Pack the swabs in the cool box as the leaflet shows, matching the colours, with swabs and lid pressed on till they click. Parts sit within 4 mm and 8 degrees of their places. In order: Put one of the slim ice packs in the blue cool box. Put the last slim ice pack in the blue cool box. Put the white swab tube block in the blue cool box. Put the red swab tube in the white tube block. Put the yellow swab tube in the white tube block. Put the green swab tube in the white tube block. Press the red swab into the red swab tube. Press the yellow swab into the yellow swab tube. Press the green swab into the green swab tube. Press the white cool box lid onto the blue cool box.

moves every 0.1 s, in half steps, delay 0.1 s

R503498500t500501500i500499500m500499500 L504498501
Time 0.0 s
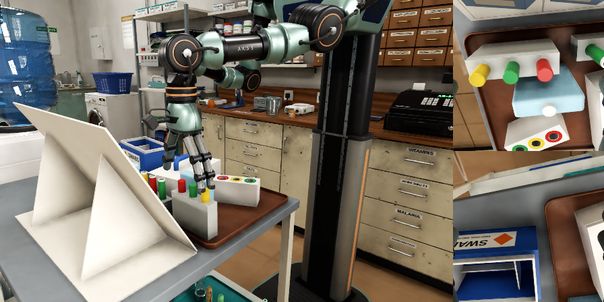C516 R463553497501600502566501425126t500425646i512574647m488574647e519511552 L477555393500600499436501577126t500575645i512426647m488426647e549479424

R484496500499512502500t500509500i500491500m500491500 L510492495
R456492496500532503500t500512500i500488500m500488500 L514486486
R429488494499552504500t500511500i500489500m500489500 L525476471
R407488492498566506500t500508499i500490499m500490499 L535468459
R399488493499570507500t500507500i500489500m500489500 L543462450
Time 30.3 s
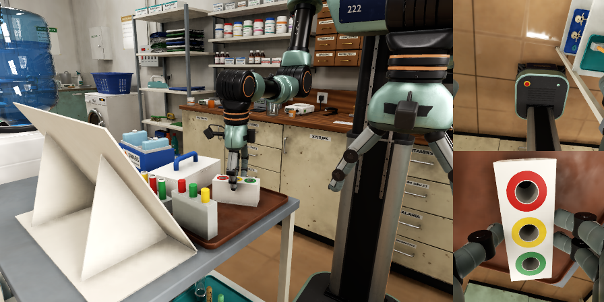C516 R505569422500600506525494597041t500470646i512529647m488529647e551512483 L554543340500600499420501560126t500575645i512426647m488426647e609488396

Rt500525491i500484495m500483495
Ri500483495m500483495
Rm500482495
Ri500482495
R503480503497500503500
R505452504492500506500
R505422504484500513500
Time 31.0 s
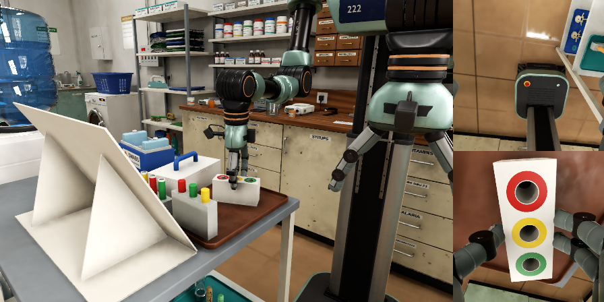C516 R505568422499600505525495597038t500472645i512528646m488528646e552512484 L554543340500600499420501560126t500575645i512426647m488426647e609488396

R505404507477500517500
R500400513475498520500
R487406521473490522500
R471424534485474521500
R455454546501456517500
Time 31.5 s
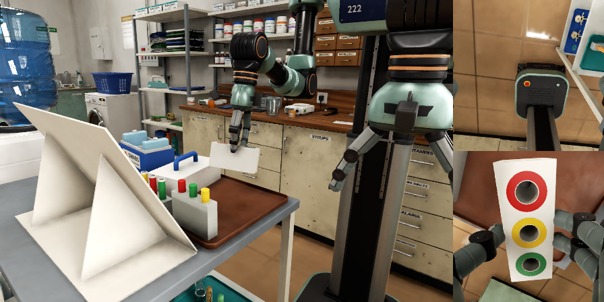C516 R505544424484597484521519596038t500472645i512528646m488528646e558514494 L554543340500600499420501560126t500575645i512426647m488426647e609488396

R441476554513442516500
R431488559518436516500
R430492561518436516500
R430492564518436516500
R433492564517438517500
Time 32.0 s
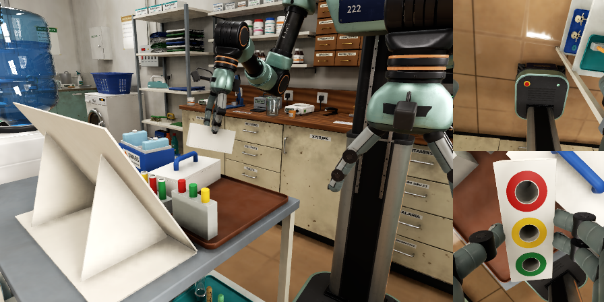C516 R489538438478596483469509595038t500472645i512528646m488528646e537510512 L553543340500600499420501560126t500575645i512426647m488426647e609488395

R434492565517438517500
R434492565517438517500
R433490566517438517500
R433492566515436513500
R433494569513436503500
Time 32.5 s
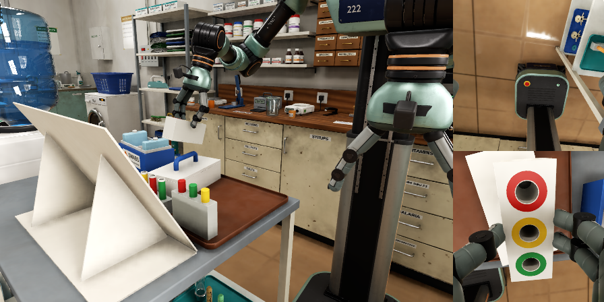C516 R471537455473595484423488562038t500472645i512528647m488528646e516491536 L554543340500600499420501560126t500575645i512426647m488426647e609488395

R436492569513436498500
R435490571512434495500
R436488569512436495500
R435490568511436496500
R437492565511436496500
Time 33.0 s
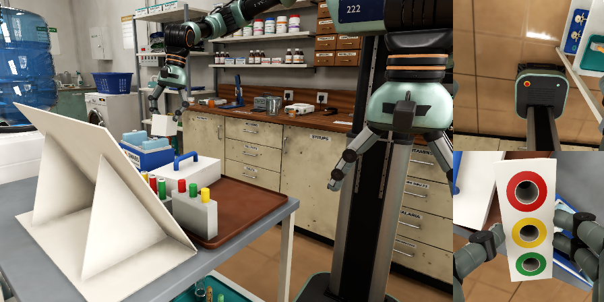C516 R452536474484597482401485506038t500472645i512528646m488528646e499456549 L553543340500600499420501560126t500575645i512426647m488426647e609488395

R437492567513436498500
R437490567513436498500
R440492567514436496500
R445502561511440496500
R465520541508458496500
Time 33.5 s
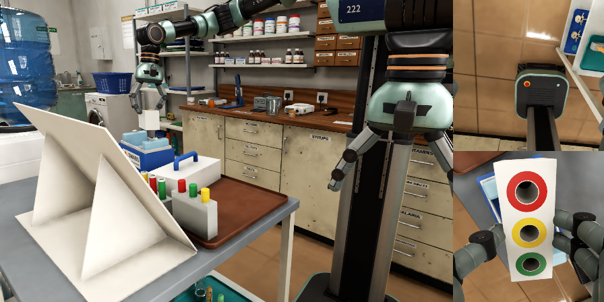C516 R433534491497599487414491450038t500473645i512528646m488528646e498460545 L554542340500600499420501560126t500575645i512426647m488426647e609488395

R486530522506476500500
R499520510
hold
hold
R504496501502500501500
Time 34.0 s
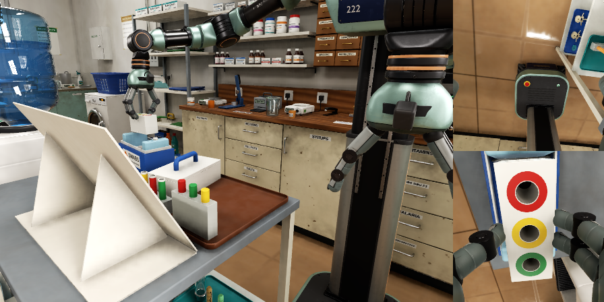C516 R428539497501600490426494433038t500473645i512528646m488528646e498468539 L553543340500600499420501560126t500575645i512426647m488426647e610488395

hold
hold
R504506498
R504518498502500501500
R505534497
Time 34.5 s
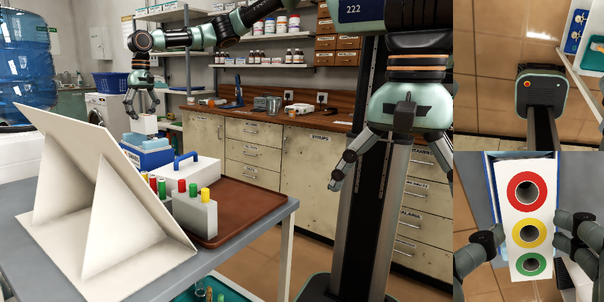C516 R428540497501600491426494433038t500473645i512528646m488528646e498469538 L554543340500600499420501560126t500575645i512426647m488426647e610488395

R507546495
R505552497
R504548498
R504534498
R504520501
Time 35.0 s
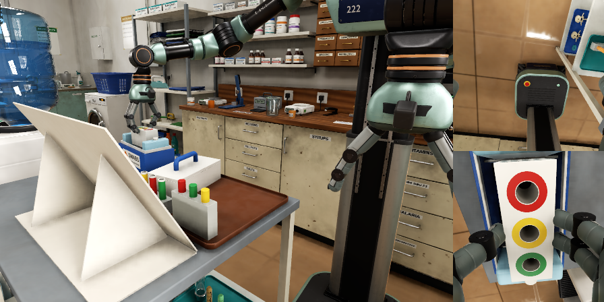C516 R428552496501600491426495433038t500473645i512528646m488528646e500477532 L554543340500600499420501560126t500575645i512426647m488426647e609488395

R502506504
R499500507
R499500504503500503500
R503506500505500504500
R507514498506500505500
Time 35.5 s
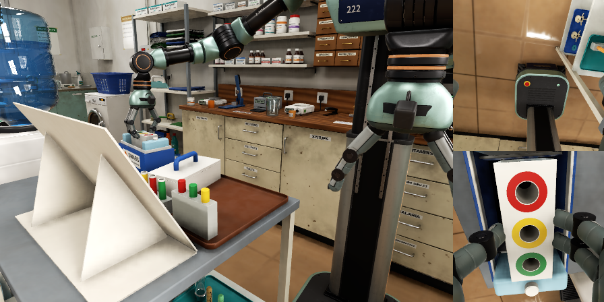C516 R427556497500600492426495433038t500473645i512528646m488528646e501479530 L554543340500600499420501560126t500575645i512426647m488426647e610488395

R508520496506500505500
R507512498
hold
hold
hold
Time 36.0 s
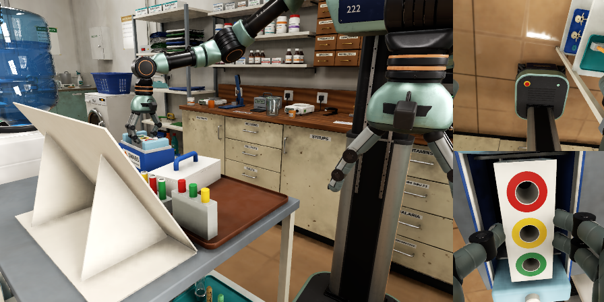C516 R428559496497600496427495432038t500473645i512528646m488528646e502482529 L554543340500600499420501560126t500575645i512426647m488426647e609488395

R507506501
R507516501
R507518501
R504512501
R503508500
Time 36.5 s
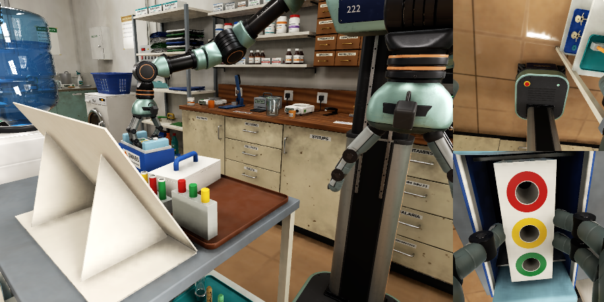C516 R429563497497600496427495432038t500473645i512528646m488528646e503483527 L554543340500600499420501560126t500575645i512426647m488426647e609488395

R504506498
R506506500
hold
R504506501
hold
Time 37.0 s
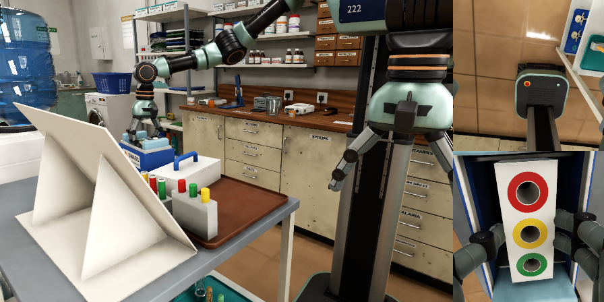C516 R429563496497600496427495432038t500473644i512528647m488528646e503483526 L554543340500600499420501560126t500575645i512426647m488426647e609488395

hold
R504496501
R504490501
R503490503
R503492503500500503500
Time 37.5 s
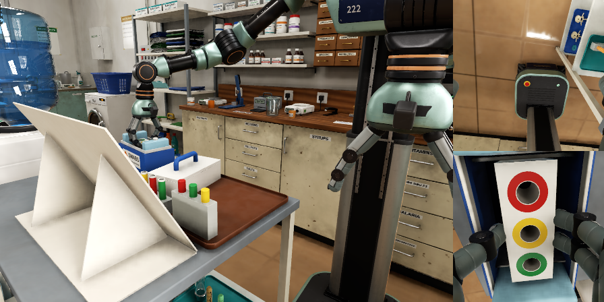C516 R429563497497600496427495432038t500473644i512528647m488528646e503483527 L553543340500600499420501560126t500575645i512426647m488426647e609488395

R504498501
R506504500
R506508500
R504508501
R504508501
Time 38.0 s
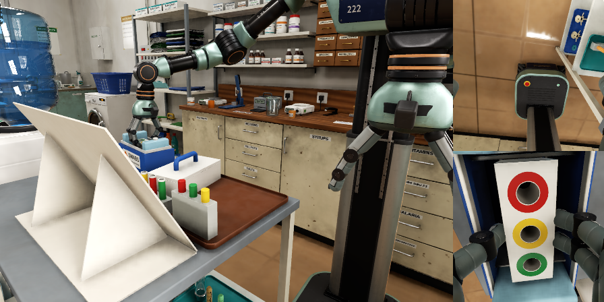C516 R429563497496600496427494432038t500473644i512528647m488528646e503483527 L554543340500600499420501560126t500575645i512426647m488426647e609488395

Rt500521494i500481494
hold
hold
R504498501
R504490501
R506490500499500502500
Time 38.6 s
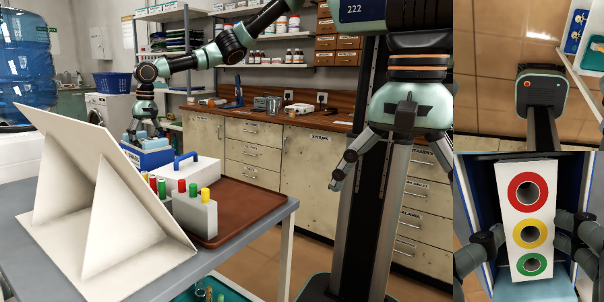C516 R429563497496600496427495432038t500473645i512528646m488528646e503483527 L554543340500600499420501560126t500575645i512426647m488426647e609488395

hold
R506500500
R506504500
R506508500
R504508501
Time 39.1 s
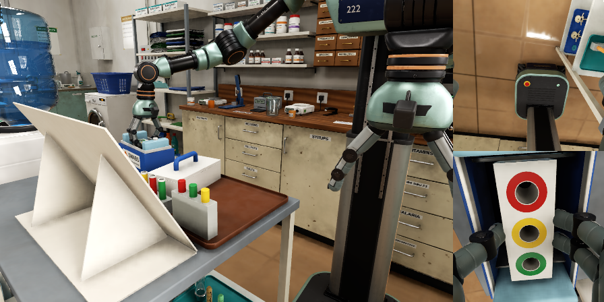C516 R429563496496600496427494432038t500472645i512528646m488528646e503483528 L554542340500600499420501560126t500575645i512426647m488426647e609488395

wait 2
R504498501
hold
Rt500517495i500486497m500486497
Rt500506499i500495499m500495499
Rt500499500i500501500m500501500
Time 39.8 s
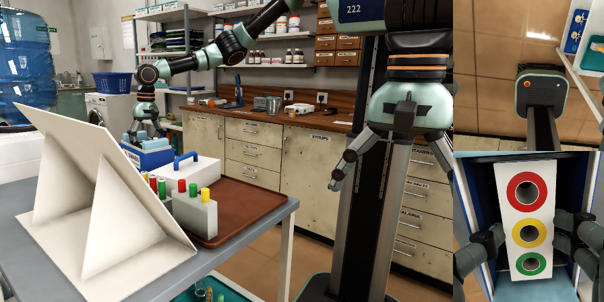C516 R429565496496600496427494432038t500473645i512528646m488528646e503484527 L554543340500600499420501560126t500575645i512426647m488426647e609488395

R504496501t500498500i500502500m500502500
R504494501t500499500i500499500m500499500
R504490501t500498500i500500499m500501500
R504486501t500495500i500503500m500503500
Ri500504500m500504500
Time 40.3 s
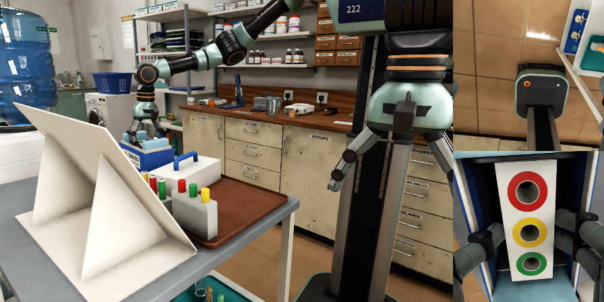C516 R429564496496600496427494432042t500471646i512530647m488530647e503484527 L553543340500600499420501560126t500575645i512426647m488426647e609488395

R504492501t500495500i500503500m500502500
Rt500496500i500501500
Rt500496500
R503492503t500496500
R503468503
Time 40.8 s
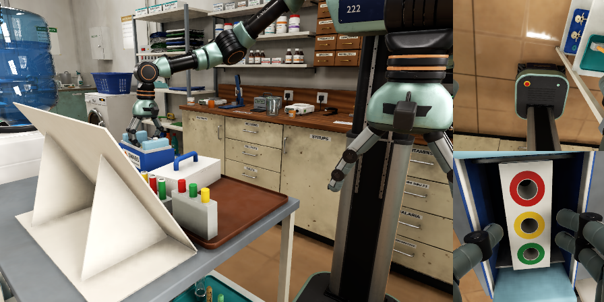C516 R429563496496600496427494432048t500468645i512533647m488533647e503483528 L554543340500600499420501560126t500575645i512426647m488426647e609488395

R505442497t500498500i500498500m500499500
R509424477500498503500
R516426453t500502500i500499500
R523450427500498500500
R528480408500496497500
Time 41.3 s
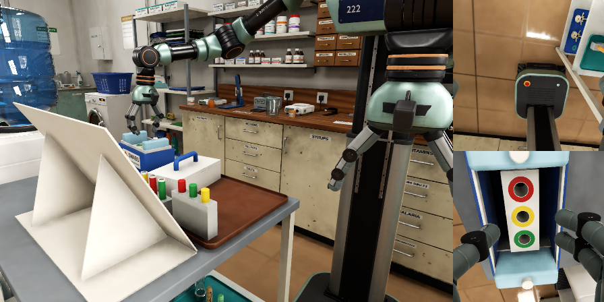C516 R430549492495600496427493432050t500465645i512532647m488532647e502478534 L554542340500600499420501560126t500575645i512426647m488426647e609488395

R532498401500496497500
R533502399500496500500
R535504406500496500500
R537504408500496500500
R536504405500496500500
